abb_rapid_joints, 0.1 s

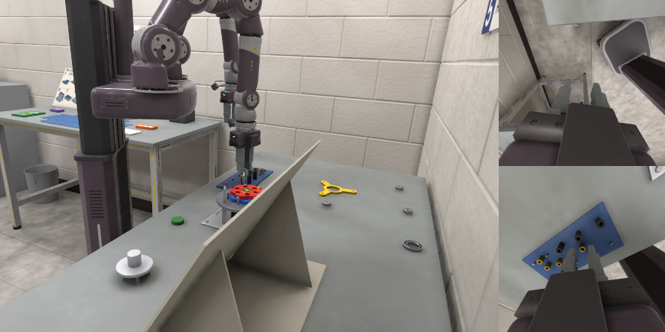R joints -26 34 43 105 2 -2 78, 313 -67 60, 1 0 -100, -80 -59 -1, 24. L joints 31 11 47 112 -1 10 -74, 288 325 145, -1 0 -100, -70 -72 1, 40. Torso joints 797. Base. Camera 202 -1127 409, 11 94 -31, 99 -10 4
T_ROB_R: MoveAbsJ [-25.8,33.5,43.4,104.7,1.8,-2.1,77.5], vmax, fine, tool0;
T_ROB_R: g_MoveTo 23.7;
T_ROB_L: MoveAbsJ [30.8,11.5,47.0,111.6,-0.9,10.3,-74.2], vmax, fine, tool0;
T_ROB_L: g_MoveTo 39.6;
Set_torso [797.3];
Set_base [0.0,0.0,0.0];

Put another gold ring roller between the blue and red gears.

T_ROB_R: MoveAbsJ [-25.5,34.8,43.7,103.6,-0.8,-2.5,79.9], vmax, fine, tool0;
T_ROB_L: MoveAbsJ [30.7,11.5,47.0,111.5,-1.0,10.4,-74.1], vmax, fine, tool0;
Set_base [0.0,-0.1,0.0];
